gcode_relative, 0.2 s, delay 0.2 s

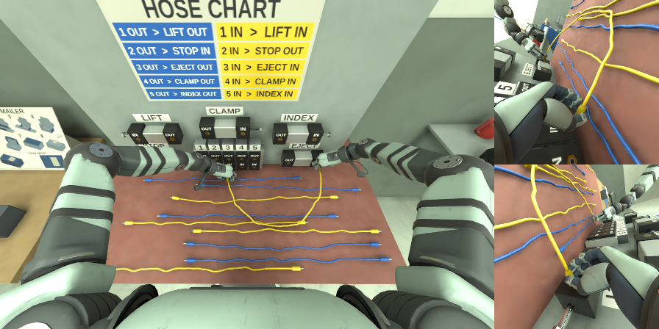R 580 -317 903, 35 3 -94, -8 100 0, 6, tips 14 31 103, 22 50 105, 6 49 105, -9 36 47. L 541 88 859, 23 -3 -97, -4 100 -3, 8, tips 13 -30 103, 20 -51 105, 5 -50 104, -8 -36 47. Base. Head 0 54. Camera 131 -1 1546, 58 0 -81, 0 -100 0

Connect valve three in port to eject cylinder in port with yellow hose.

T1 G91 G1 X0.0 Y0.0 Z0.0 A0.0 B0.0 C0.0 S0.0
T2 G91 G1 X-5.1 Y-2.0 Z1.9 A0.5 B-0.2 C-0.7 S0.0
